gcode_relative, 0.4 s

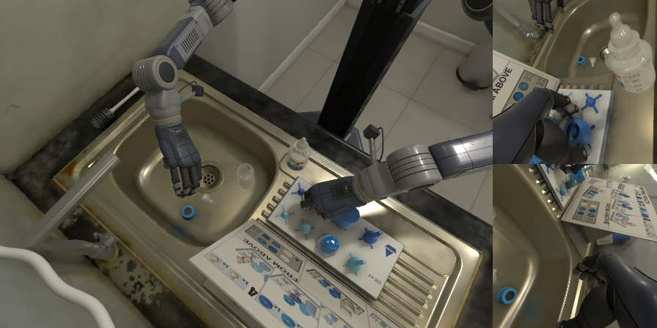R 693 -98 240, 52 -3 -86, 6 100 0, 76, tips 15 1 125, 21 92 126, 4 92 126, -13 93 122, -27 93 108. L 506 196 194, -1 4 -100, -73 68 3, 37, tips 15 -19 124, 24 -70 126, 6 -71 126, -10 -43 55, -22 -42 51. Base. Camera 748 197 835, -28 -30 -91, -66 75 -4

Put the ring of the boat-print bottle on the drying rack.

T1 G91 G1 X0.0 Y0.0 Z0.0 A0.0 B0.0 C0.0 S76.7
T2 G91 G1 X0.0 Y0.4 Z-8.3 A0.0 B0.0 C0.0 S21.5
T2 M100 (thumb) 1.4 -0.7 0.1
